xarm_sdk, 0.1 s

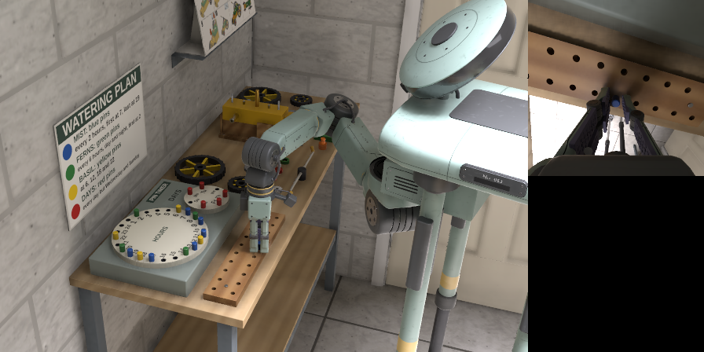R 507 135 37, 0 0 -100, 49 -87 0, 20. Base. Camera -244 1309 1045, 46 -73 -51, -84 -54 2
arm.set_servo_cartesian([507.0, 135.1, 37.1, -179.8, 0.0, 29.6])
arm.set_gripper_position(142)
base.move(0.0, 0.0, 0.0)

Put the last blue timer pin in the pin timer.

arm.set_servo_cartesian([506.9, 135.0, 37.1, -179.8, 0.1, 29.6])
arm.set_gripper_position(1)
